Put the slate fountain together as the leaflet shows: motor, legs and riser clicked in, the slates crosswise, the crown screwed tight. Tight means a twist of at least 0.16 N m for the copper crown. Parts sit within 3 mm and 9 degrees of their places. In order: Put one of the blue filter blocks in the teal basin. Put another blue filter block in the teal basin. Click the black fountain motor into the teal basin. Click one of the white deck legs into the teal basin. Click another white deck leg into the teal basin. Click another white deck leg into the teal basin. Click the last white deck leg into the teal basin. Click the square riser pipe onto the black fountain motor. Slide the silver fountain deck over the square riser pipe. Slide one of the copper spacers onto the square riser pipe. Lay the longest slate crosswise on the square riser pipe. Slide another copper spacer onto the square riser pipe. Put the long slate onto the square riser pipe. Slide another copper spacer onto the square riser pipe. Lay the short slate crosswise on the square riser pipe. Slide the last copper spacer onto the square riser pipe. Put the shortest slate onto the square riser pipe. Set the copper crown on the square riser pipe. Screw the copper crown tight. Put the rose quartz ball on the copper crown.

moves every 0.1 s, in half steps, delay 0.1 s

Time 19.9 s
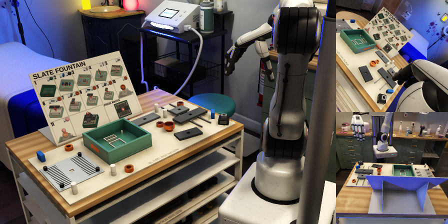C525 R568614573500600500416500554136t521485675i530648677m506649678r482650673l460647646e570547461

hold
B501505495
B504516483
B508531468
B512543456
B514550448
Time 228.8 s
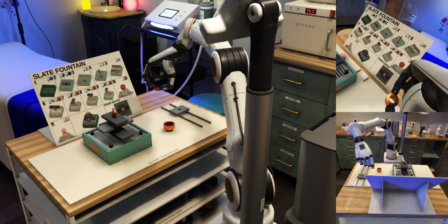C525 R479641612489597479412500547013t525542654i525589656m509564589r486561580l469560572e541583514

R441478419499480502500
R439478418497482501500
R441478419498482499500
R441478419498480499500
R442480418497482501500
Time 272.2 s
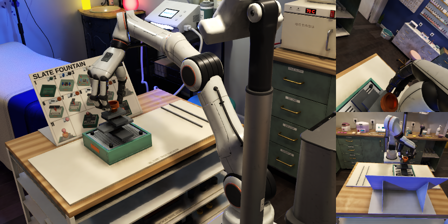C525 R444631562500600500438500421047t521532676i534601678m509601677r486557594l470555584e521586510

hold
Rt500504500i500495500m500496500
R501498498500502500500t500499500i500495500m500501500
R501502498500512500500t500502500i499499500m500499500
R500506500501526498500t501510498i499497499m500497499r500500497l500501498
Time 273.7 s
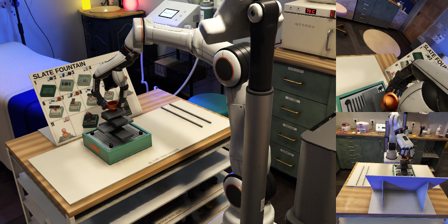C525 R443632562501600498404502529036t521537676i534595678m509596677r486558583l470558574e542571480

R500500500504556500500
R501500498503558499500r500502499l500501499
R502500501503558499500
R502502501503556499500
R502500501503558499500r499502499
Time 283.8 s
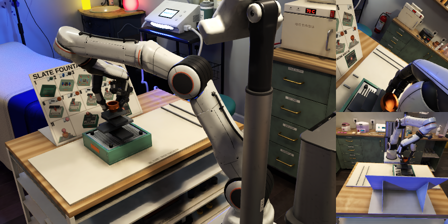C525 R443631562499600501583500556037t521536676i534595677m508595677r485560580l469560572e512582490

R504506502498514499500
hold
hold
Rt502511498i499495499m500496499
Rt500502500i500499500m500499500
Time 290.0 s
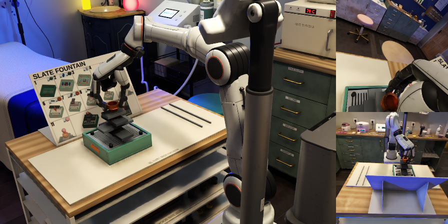C525 R443632561501600498400501507037t520537676i534594678m508595678r486559580l469559572e540572483

R503498499504562502500
R503498499504560500500
R503500499504556500500
R503500499503556499500
R503500499501556498500
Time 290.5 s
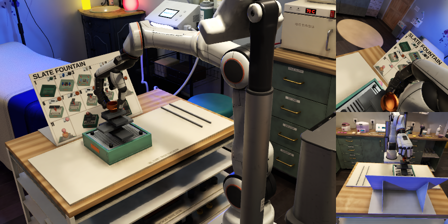C525 R443632562499600498417500556037t521537676i534594678m508595678r485561580l469559572e546571474

R501500498502558496500
R504498497504556497500
R503498499503560499500
R503498499501568498500
R503498499500574496500
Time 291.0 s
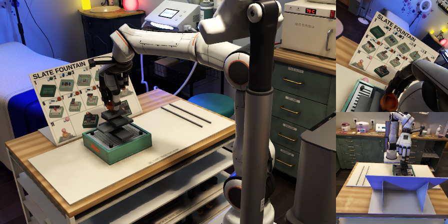C525 R443632562498600499459500591037t522537676i534595678m508595678r485561580l469559572e546571473

R503500499500582496500
R502500501500586496500
R502500501500586496500
R502500501499584497500
R502500501497578496500
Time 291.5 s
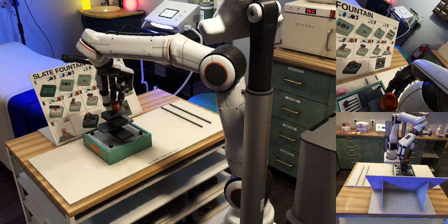C525 R443632562498600501535500594037t522537676i534595678m508595677r485561580l469559572e530574480

R501500503497568496500
R502500501497556496500t500517496m501493498r500501499
R504500500497554496500
R504500502496544498500
R504500502498522499500
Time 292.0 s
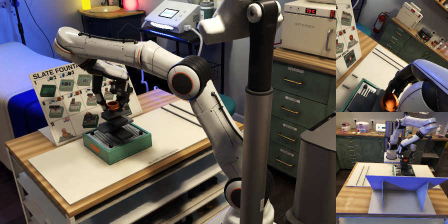C525 R443632562499600501583500555037t521537676i534594678m509595678r486561579l469559572e510583491

R504500500498506499500
hold
hold
Rt502509498i499495499m500496499
Rt500501500i500499500m500499500
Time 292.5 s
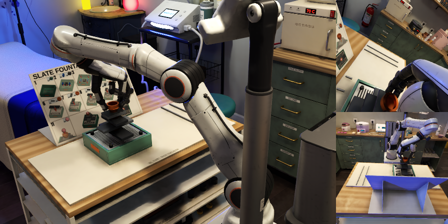C525 R443632562500600501589500546037t520537676i534594678m509595678r486561579l469559572e506586493

Rt500499500i500501500m500501500
Rt500499500i500502500m500502500
Rt500499500i500503500m500503500
Rt500498500i500503500m500503500
Rt500496500i500505500m500504500r500499502l500499502
Rt501497500r500497509l501497508
Rt501499500r500498506l500499506
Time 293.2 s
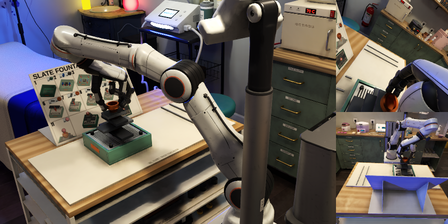C525 R444632562500600500589500546046t520532677i534599678m509600678r486561580l469559573e506586493

Rt501501500r500496506l500499503
R503496499500494500500r500497505l501498504
R503494499500480500500
R504494500500464500500r500500503l501499504
R504494500500450500500r500501502
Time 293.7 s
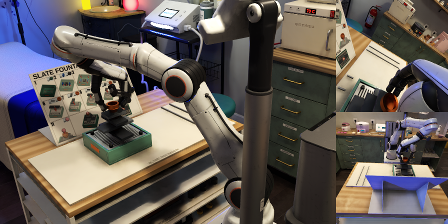C525 R444632562500600500585500553048t521532677i534601678m509601678r486556591l469555582e508585492

R502496501501440503500r500501502l501501502
R501496498501432503500
R503496499501426503500r500501501
R503496499503420504500
R505496498503414504500
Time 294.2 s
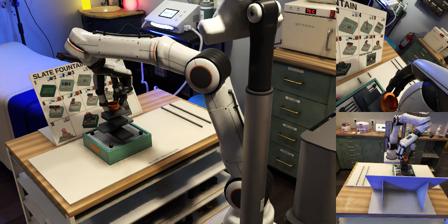C525 R443632562501600499541501591048t521532677i534601678m509601678r486557594l470556584e525575483

R505496496500408504500
R504496497502416505500
R504494500502428505500
R505496498502434505500
R504496500500438504500
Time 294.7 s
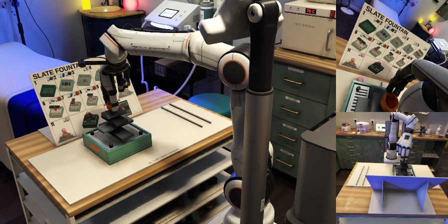C525 R443632562502600499464502593048t521532677i534601678m509602678r486557594l470556584e544571474

R503496499501442503500
R502498501501444503500
R504498502500444504500
R504498502500444504500
R504498502499444502500
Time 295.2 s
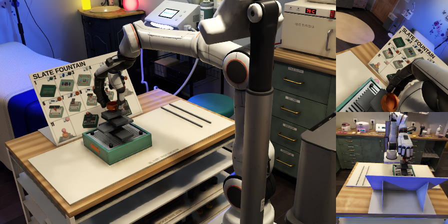C525 R443631561501600500416501554048t521532677i534601678m509602678r486557594l470556584e546571475

R504498502499444502500
R504498502497440501500
R503498499497434501500
R502500501497432501500
R502500501497426501500
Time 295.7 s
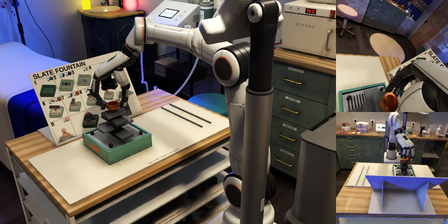C525 R443631561500600501400500499048t521532677i534601678m509602678r486557594l470556584e538573486

R503500499497420501500
R503500499496420498500
R504500502496424498500
R502500501496428498500
R501500498496452498500
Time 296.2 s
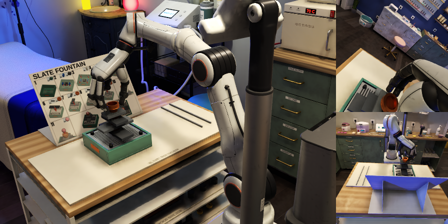C525 R444631561499600502422500437048t521532677i534601678m509602678r486557594l470556584e527580503

R501500498496482495500
R503498499497496496500
hold
Rt500501500i500497500m500498500
Rt500505500i500494500m500495500
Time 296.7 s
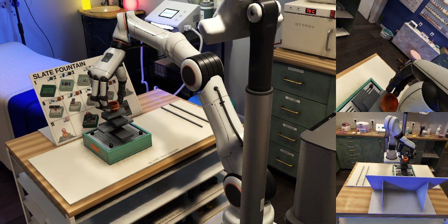C525 R444631561500600500438500422048t521532677i534601678m509601678r486557594l470556584e521586510

Ri500494500m500495500
Rt500505500i500493500m500495500
Rt500501500i500498500m500499500
R501502498500510500500t500507498i499496498m499496498r500500498l500500499
R498506499500524500500t501514497i498493498m499494498r500500496l500500496
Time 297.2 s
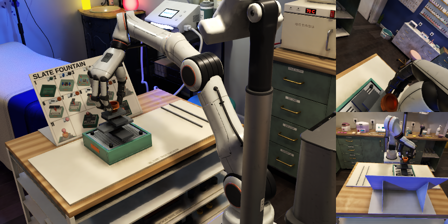C525 R444631561500600500438500422039t521535677i534595679m509597678r486557594l470556584e521586510

R500504500500544500500t502518496i498491498m499492498r500500496l501500496
R500502500500564500500i499492498r500500496l501501496
R503504499502576501500t501518496i499491498r500500496l501501496
R503504499503580504500r500500496
R503504499503580504500r500501496l500501497
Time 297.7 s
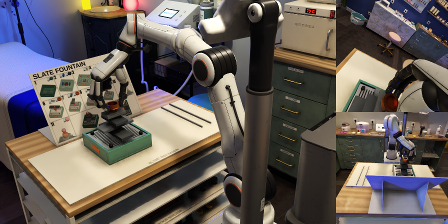C525 R443632561502600498409501459036t522536676i534594678m508595678r486557588l470557579e530578498

R503504499504576502500r500501496l500501497
R503502499504570502500
R503502499504566502500r499501497l500501497
R503502499504562500500
R503502499504558500500r499502498l500501498
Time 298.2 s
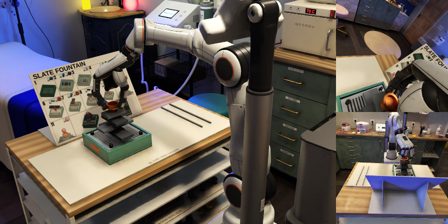C525 R443632561500600498404501527036t521536676i534594678m508595678r486558582l470558574e542571480

R503504499503556499500
R503504499503556499500
R501504498503556499500r500502499
R501504498501556498500
R503504499501558498500
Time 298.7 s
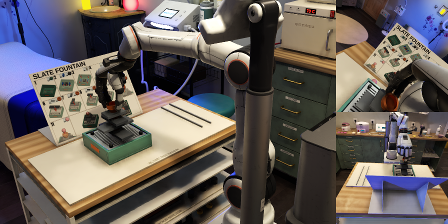C525 R443632562498600499436500577036t521537676i534594678m508595678r486561580l469559572e547571472

R503504499502560496500
R503504499500568496500
R502504501499572497500
R502504501499578497500
R502504501500586496500
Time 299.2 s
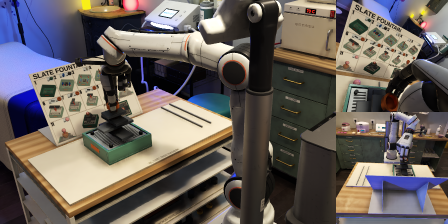C525 R443632562498600500495500600036t521537676i534594678m508595678r486561580l469559572e538572477

R502504501500588496500
R503504499497584496500
R503504499497578496500
R503504499497566496500
R503504499497558496500
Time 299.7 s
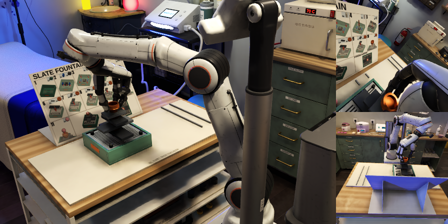C525 R443632562498600502567500574036t521537676i534594678m508595678r486561580l469559572e516579487

R505504498496556498500
R504504497496540498500
R503504499496520498500
hold
R504504497
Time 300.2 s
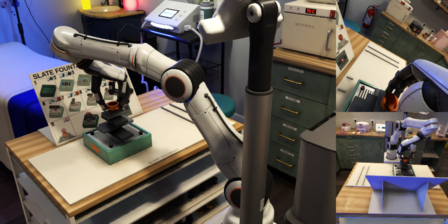C525 R443632563499600502589500546036t522537676i534594678m508595678r486561580l469559572e506586493

Rt500516496m501494497
Rt500508498i499496499m500497499
Rt499500500i500501500m499500500
Rt500499500m499501500
Rt500499500i500502500m500502500
Rt500498500i500502500m500503500
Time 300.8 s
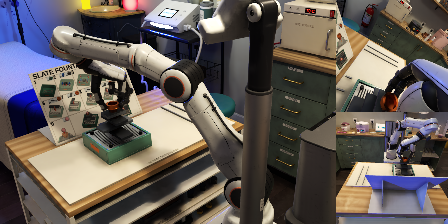C525 R443632562500600501589500546039t522535677i534596678m508596678r486561580l469559572e506586493

Rt500497500i500503500m500503500
Rt500496500i500504500m500503500
Rt500498500m500503500r500499501l500499501
Rm501502500r500497504l501498505
Ri499500500r500496506l500498504
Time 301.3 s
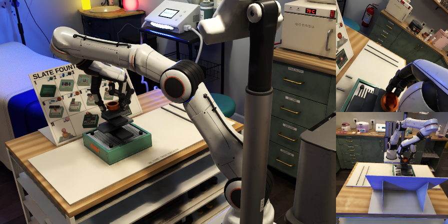C525 R443633562500600501589500547048t522531676i534601678m508600678r486561580l469559572e506586493

R503496499500492500500r500498508l501498508
R504494502500478500500l500499505
R504492500500460500500r500499504l500500504
R504494500501444503500r500500503l501500502
R503496499501438503500r500500503l501500502
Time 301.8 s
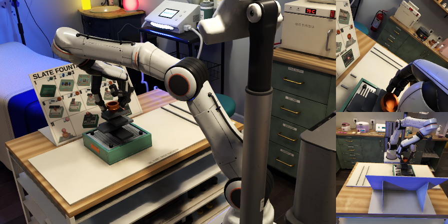C525 R443632562501600500579499561048t522531676i533601678m509601678r486557590l469556581e511583490

R503496499501430503500r500500503l501500502
R503496499501422503500r500500502
R505494498501418503500l500499501
R504496497502412505500
R502496496502410505500
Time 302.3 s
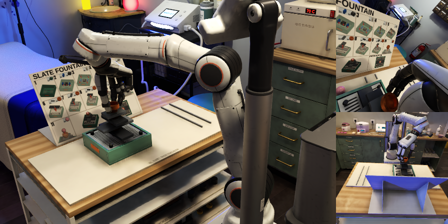C525 R443632562501600499521501598048t522531676i533601678m509601678r486557594l470556584e531573480

R504494497502420505500
R503494499502430505500l501500500
R503496499502434505500
R504498500500438504500
R504498500501444503500
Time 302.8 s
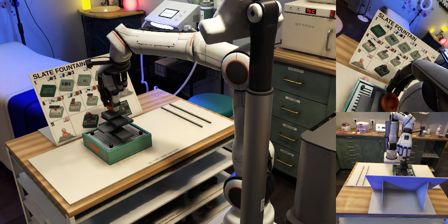C525 R443632561501600499444501583048t522531676i533601678m509601678r486557594l470555584e547571473

R504498502501444503500
R504496500500444504500
R504496502498444504500
R503498499499444502500
R503500499499444502500
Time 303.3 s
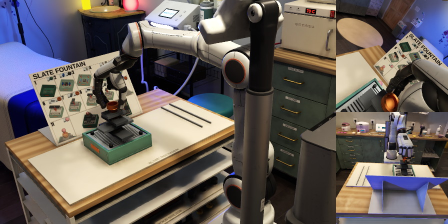C525 R443632561501600500409501541048t522531676i533601678m509601678r486557594l470555584e544571477

R503500499497438501500
R504498502497434501500
R503500504497430501500
R502500501496424500500
R500500500496420498500
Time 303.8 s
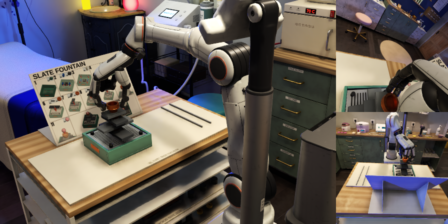C525 R444632561500600501401500487048t522531676i533601678m509601678r486557594l470555584e537573488

R502500501496420498500
R503500499496424498500
R503500499496434498500
R501498498496462498500
hold
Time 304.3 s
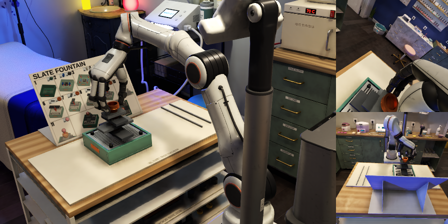C525 R444632561499600501434500425048t522531676i533601678m509601678r486557594l470555584e523584507

R502498496497498496500
hold
R501500498498500499500
Rt500503500i500495500m500497500
Rt500505500i500494500m500495500
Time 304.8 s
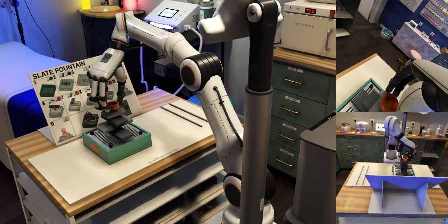C525 R444632561501600500438500421048t522531676i533601678m509601678r486557594l470555584e520586510

Rt499500500i500494500m500495500
Ri500494500m500495500
Rt500499500i500494500m500495500
Ri500493500m500495500
R502500501500504500500t500503500i500498499m500500499
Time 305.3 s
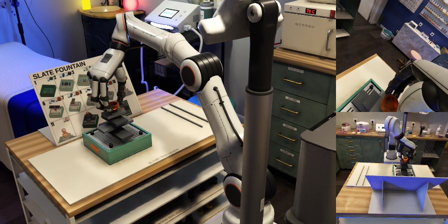C525 R444632561501600499438500421040t521531677i534592679m509594678r486557594l470555584e520586510

R501502503500514500500t500510498i499496498m500498498r500501498l500500498
R503504504502530501500t501517497i499493498m500495498r500500496l501500496
R502502501502554501500t501518496i498490497m500492498r500500496
R502502501502572501500t501515497i498491497m500493498r500500496l501501496
R502502501502578501500t501516497i498490497r500500496l501501496
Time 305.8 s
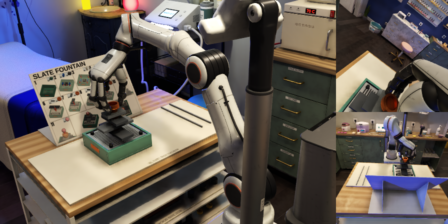C525 R443632561501600499421500439036t521534676i534591678m509593677r486557590l470555581e526581504

R504500502504582502500r500501496
R504500500505578503500r500501496l500501497
R504500500505572503500t502516496r499501496l500501497
R504500500504566502500
R504500500504564502500m499493498r499501497l500501497
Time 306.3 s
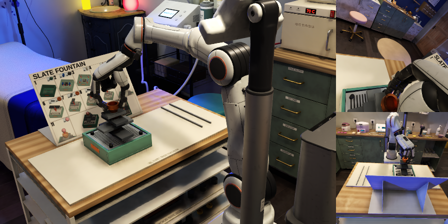C525 R443632561501600498400501507036t521534676i534591678m509593677r486558584l470557575e539572484

R503500499504560500500
R503502499504556500500r500502498l500501498
R503502499503556499500
R503502499501556498500
R503502499501556498500r499502499l500501500
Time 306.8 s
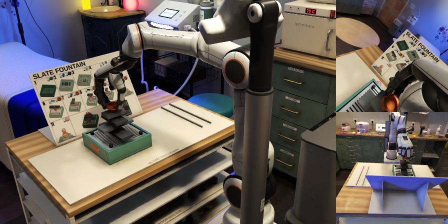C525 R442632562499600499424500565036t521535676i534591678m508593677r486560580l469559572e547571473

R504502497501556498500
R504502497502556496500
R504502500502564496500
R504502500499572497500
R503504499499576497500
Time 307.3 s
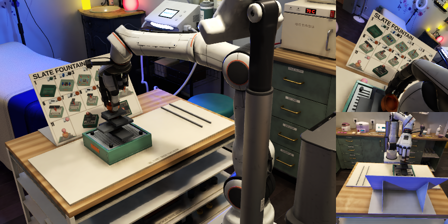C525 R442632562498600500464499593036t521535676i534591678m508594677r485561580l468560572e545571473

R503504499500582496500
R504502497498586495500
R504502497497586496500
R504504497497582496500
R504504497497574496500
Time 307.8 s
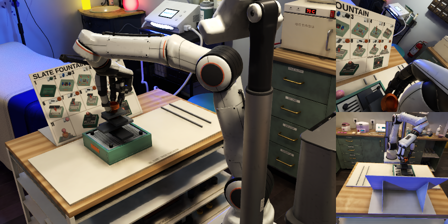C525 R443632563498600501541500591036t522535676i534591678m508593677r485561580l468560572e527574481

R504504497497564496500
R504504497496558498500
R504504497496554498500
R501504498496534498500
R501504498496512498500
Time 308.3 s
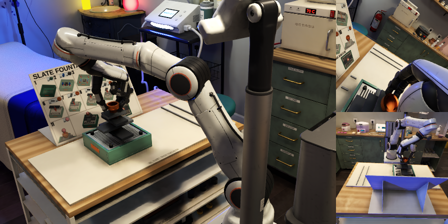C525 R444632563499600502586499552036t522534676i534591678m508593677r485561580l468560572e509584491

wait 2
Rt501513498i499492498m500494498
Rt501505499i499497499m500498499
Rt500499500i500501500m500501500
Rt500499500
Rt500498500i500502500m500502500
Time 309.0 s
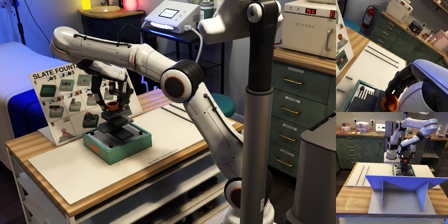C525 R443632563500600501588499547038t521533676i534592678m508594677r485561580l468560572e506586493

Rt500498500i500502500m500502500
R502500496t500496500i500504500m500504500
Rt500498500
Rt500501500
Rr500500501l500500501
